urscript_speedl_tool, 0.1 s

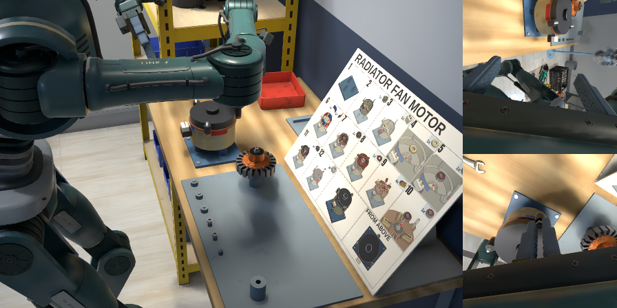R 19 583 1044, -1 100 0, 83 1 -55, 9. L -202 532 1204, 40 59 -70, -5 -75 -66, 110. Base. Camera 711, 0 57 82, 100 -1 0

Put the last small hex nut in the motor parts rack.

speedl(in_tool([-0.005, -0.001, -0.005, 0.00, 0.00, 0.00]), a=5) # right
rq_move(239) # right
speedl(in_tool([0.000, 0.000, 0.000, 0.00, 0.00, 0.00]), a=5) # left
rq_move(0) # left
set_base([0.000, 0.000, 0.00])
